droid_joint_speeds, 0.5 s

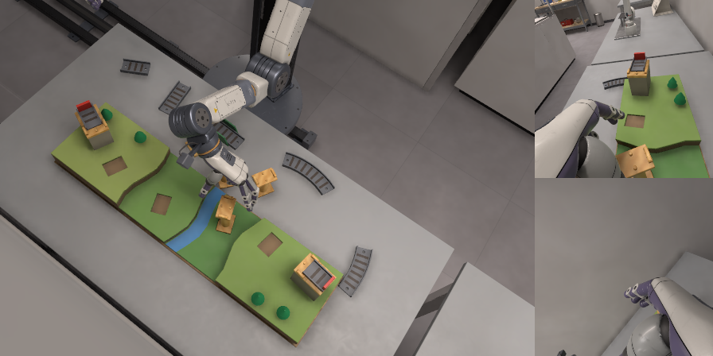R joints 40 40 -49 141 9 -61 148, 483 -15 1172, 37 93 -4, 90 -37 -22, 96, tips 15 -12 123, 21 106 124, 4 106 125, -13 107 122, -28 104 102. L joints 36 12 4 82 -37 -110 104, 590 471 944, 34 21 -92, 54 -84 1, 96, tips 15 12 123, 24 -106 124, 7 -106 125, -10 -40 66, -22 -39 59. Torso joints 737. Base. Camera 889 782 2033, -34 -24 -91, -70 71 8

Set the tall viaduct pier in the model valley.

[0.00, 0.00, 0.00, 0.00, 0.01, 0.00, 0.00, 0.00, 0.000, 0.000, 0.000, 0.000, 0.000, 0.000, 0.000, 0.000, 0.000, 0.000, 0.000, 0.000, 0.000, 0.000, 0.000, -0.32, 0.01, -0.10, 0.44, 0.04, 0.11, -0.44, 0.21, 0.000, -0.018, 0.002, 0.000, 0.016, 0.000, 0.000, 0.014, 0.000, 0.000, 0.000, 0.000, 0.000, 0.000, 0.000, -0.002, 0.000, 0.000, 0.000]
